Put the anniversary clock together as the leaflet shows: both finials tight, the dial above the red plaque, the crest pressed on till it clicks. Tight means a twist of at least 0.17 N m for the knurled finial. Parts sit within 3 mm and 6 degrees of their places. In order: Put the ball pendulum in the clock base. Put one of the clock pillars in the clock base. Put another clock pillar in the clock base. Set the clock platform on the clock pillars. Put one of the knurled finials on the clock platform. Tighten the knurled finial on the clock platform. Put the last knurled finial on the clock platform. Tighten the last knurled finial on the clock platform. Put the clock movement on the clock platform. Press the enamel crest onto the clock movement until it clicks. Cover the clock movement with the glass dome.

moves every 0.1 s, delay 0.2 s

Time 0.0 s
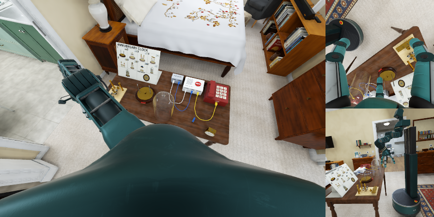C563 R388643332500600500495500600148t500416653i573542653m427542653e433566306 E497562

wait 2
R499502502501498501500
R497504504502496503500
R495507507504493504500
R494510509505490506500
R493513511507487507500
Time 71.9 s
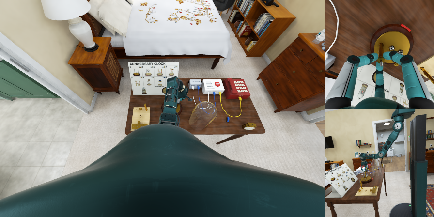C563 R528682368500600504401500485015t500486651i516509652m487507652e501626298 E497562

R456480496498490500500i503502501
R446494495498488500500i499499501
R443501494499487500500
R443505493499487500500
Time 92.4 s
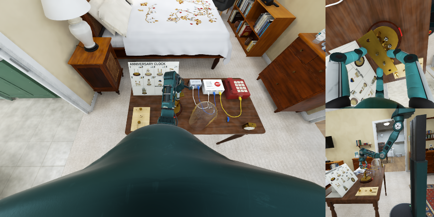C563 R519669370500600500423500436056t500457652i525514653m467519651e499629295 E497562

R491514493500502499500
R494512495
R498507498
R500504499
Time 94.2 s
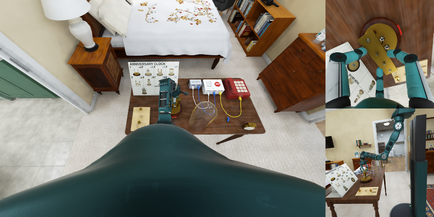C563 R514679366501600500422501438056t500457652i525514653m467519651e496632290 E497562

R499505499
R500507500
R500497501
hold
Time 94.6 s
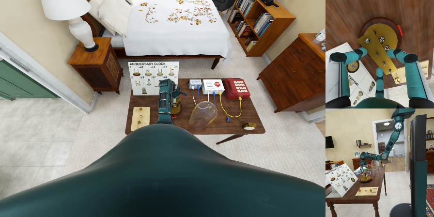C563 R514681366501600500422501438056t500458652i525514653m468519651e496632290 E497562

hold
hold
hold
hold
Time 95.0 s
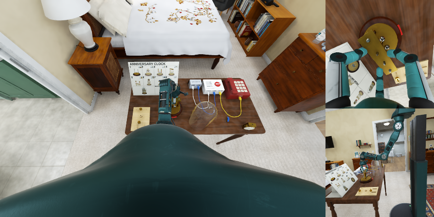C563 R514681366501600500422501438055t500458652i525514653m468518651e496632290 E497562

R501500498
hold
R499501500
R498500501
R499500502
R501500502
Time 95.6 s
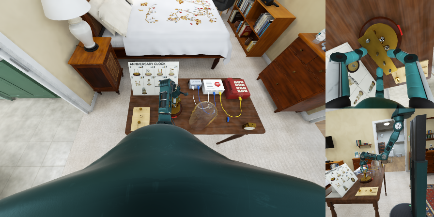C563 R514681366501600500421501438055t500458652i525514653m468518651e496632290 E497562

R500500499
R499499497
R500500497
R502501499
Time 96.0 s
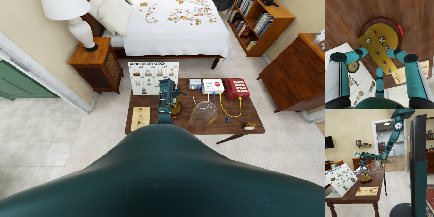C563 R514681367501600500421501438055t500458652i525514653m468518651e496632290 E497562

R502502500
R501502500
R500502500
hold
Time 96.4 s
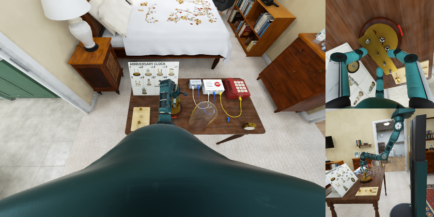C563 R515681366501600500422501438055t500458652i525514653m468518651e497632290 E497562

hold
Rt500507498i475486487m513493496
R500501500t500497500i495497496m500500501
Rt500486501i518511500m485509502
R500499500t500482501i527515499m480512501
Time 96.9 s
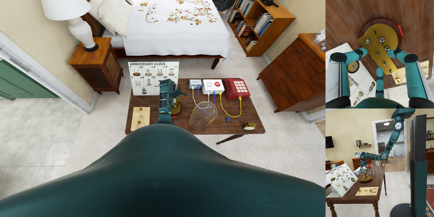C563 R515682367501600500422501438055t500458651i525515653m468518651e497632291 E497562

R500488499t500483500i529517499m479512500
R499474498t500492500i516509499m489506500
R491462497t500498500i505503499m497502500
R478458496
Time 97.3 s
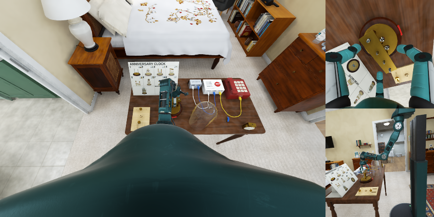C563 R515679366501600500422501438102t500440652i551529652m449530652e496632290 E497562

R462472491500499500500
R450491485
R446506480499499501500
R448512479499498501500
